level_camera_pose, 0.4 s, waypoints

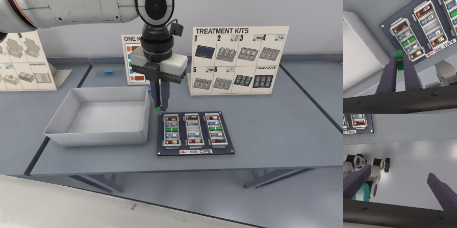R 362 165 84, 0 100 0, 98 0 -17, 128. L -32 321 286, -1 100 -4, 93 0 -38, 15. Base. Head 10 52. Camera 487, 0 79 61, 100 0 0
R591541271500600500598500483128 L492580321499600496593500462015 B500500500 E500500

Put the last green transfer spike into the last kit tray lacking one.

L503584321518597516568499426009
